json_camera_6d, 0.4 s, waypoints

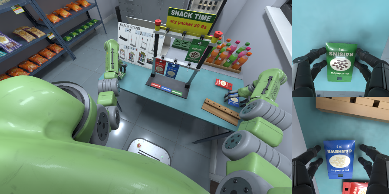R 643 31 711, 0 51 86, -92 -35 21, 93, tips 19 -55 146, 18 55 146, -18 55 147, -18 -55 147. L -223 -198 848, 0 51 86, -40 79 -47, 70, tips 18 45 147, 18 -41 146, -18 -42 146, -18 44 147. Base. Camera 644, 0 -51 -86
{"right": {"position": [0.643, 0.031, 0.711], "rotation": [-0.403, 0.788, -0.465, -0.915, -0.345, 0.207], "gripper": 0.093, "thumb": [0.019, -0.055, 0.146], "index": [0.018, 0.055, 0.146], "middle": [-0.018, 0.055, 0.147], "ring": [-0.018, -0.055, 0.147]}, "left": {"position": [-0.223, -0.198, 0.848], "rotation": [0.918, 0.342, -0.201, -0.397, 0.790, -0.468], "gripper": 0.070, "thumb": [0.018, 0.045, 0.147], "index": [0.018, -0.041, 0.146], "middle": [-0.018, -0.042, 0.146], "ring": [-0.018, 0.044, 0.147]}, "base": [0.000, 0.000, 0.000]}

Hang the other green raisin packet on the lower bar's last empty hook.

{"right": {"position": [0.643, 0.031, 0.711], "rotation": [-0.403, 0.788, -0.465, -0.915, -0.346, 0.207], "gripper": 0.082, "thumb": [0.019, -0.049, 0.146], "index": [0.018, 0.048, 0.146], "middle": [-0.018, 0.049, 0.147], "ring": [-0.018, -0.051, 0.147]}, "left": {"position": [-0.223, -0.198, 0.848], "rotation": [0.918, 0.342, -0.201, -0.397, 0.790, -0.468], "gripper": 0.055, "thumb": [0.018, 0.040, 0.147], "index": [0.018, -0.032, 0.146], "middle": [-0.018, -0.033, 0.146], "ring": [-0.018, 0.034, 0.146]}, "base": [0.000, 0.000, 0.000]}
